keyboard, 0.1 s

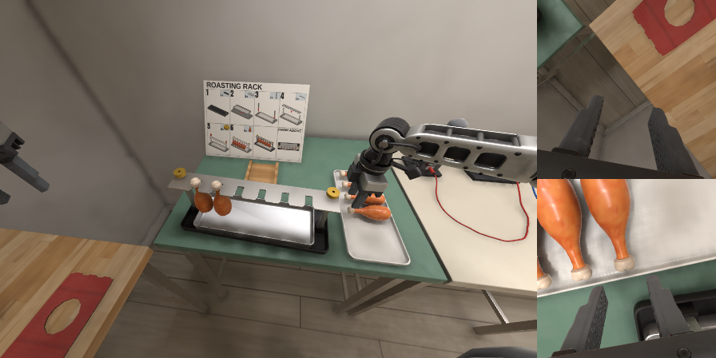R 251 414 324, 0 100 0, -13 0 -99, 40. L -459 252 215, 0 100 0, -85 0 -53, 45. Base. Head -4 46. Camera 504, 0 72 70, 100 0 0

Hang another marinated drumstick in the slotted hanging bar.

-
